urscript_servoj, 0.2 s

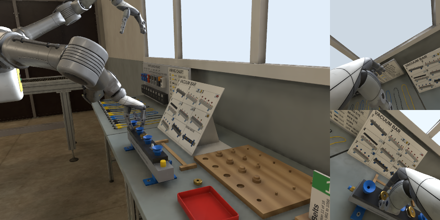R joints 48 77 -81 137 21 -76 105, 521 -309 93, 0 0 -100, 95 -30 0, 12, tips 15 30 134, 17 69 136, 7 47 72, -11 44 64. L joints 111 37 -67 69 -102 90 -124, 674 -30 505, 0 0 -100, -100 0 0, 104, tips 9 10 133, 25 -112 135, 6 -113 135, -11 -113 131. Torso joints 756. Camera 85 -1242 415, 51 82 -24, 84 -54 -5
servoj([0.8346, 1.3401, -1.4092, 2.3881, 0.3704, -1.3211, 1.8330]) # right
rq_move(227) # right
set_thumb([0.015, 0.030, 0.134]) # right
set_index([0.017, 0.069, 0.136]) # right
set_middle([0.007, 0.047, 0.072]) # right
set_ring([-0.011, 0.044, 0.064]) # right
servoj([1.9411, 0.6371, -1.1708, 1.2090, -1.7773, 1.5678, -2.1600]) # left
rq_move(0) # left
set_thumb([0.009, 0.010, 0.133]) # left
set_index([0.025, -0.112, 0.135]) # left
set_middle([0.006, -0.113, 0.135]) # left
set_ring([-0.011, -0.113, 0.131]) # left
set_torso([0.756])

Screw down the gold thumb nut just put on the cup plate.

servoj([0.8627, 1.2053, -1.3678, 2.3815, 0.5110, -1.6833, 2.1432]) # right
rq_move(255) # right
set_thumb([0.015, 0.040, 0.132]) # right
set_index([0.019, 0.056, 0.132]) # right
set_middle([0.007, 0.047, 0.069]) # right
set_ring([-0.011, 0.045, 0.061]) # right
servoj([1.9415, 0.6380, -1.1705, 1.2110, -1.7772, 1.5683, -2.1590]) # left
